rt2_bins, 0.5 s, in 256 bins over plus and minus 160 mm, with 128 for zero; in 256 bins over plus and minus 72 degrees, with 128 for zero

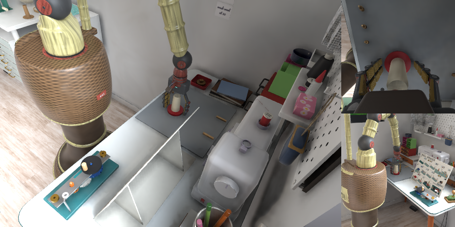R 510 183 779, 0 0 -100, 100 -6 0, 98. Base. Camera 821 -559 1542, -29 64 -71, 87 49 8

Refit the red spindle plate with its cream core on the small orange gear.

0 128 128 128 128 128 128 121 128 128 128
